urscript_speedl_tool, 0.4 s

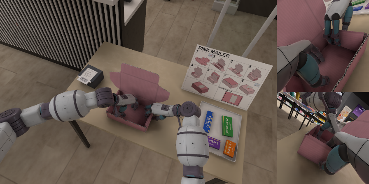R 103 962 479, -32 94 13, -87 -34 36, 14, tips 22 44 151, 30 78 155, 6 80 154. L -28 970 520, 5 100 -5, -77 1 -64, 54, tips 21 -21 153, 30 -95 154, 6 -95 153. Base. Camera 993, 2 83 56, 100 -3 0

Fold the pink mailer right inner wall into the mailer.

speedl(in_tool([0.002, 0.000, 0.002, 0.09, -0.01, 0.00]), a=5) # right
rq_move(255) # right
set_thumb([0.000, 0.013, -0.003]) # right
set_index([-0.001, -0.011, -0.003]) # right
set_middle([0.002, -0.008, -0.001]) # right
speedl(in_tool([0.001, -0.003, -0.099, 0.00, 0.00, 0.00]), a=5) # left
rq_move(127) # left
set_thumb([0.000, 0.007, 0.001]) # left
set_index([0.000, -0.008, 0.000]) # left
set_middle([-0.001, -0.008, -0.001]) # left
set_base([0.000, 0.000, 0.000])
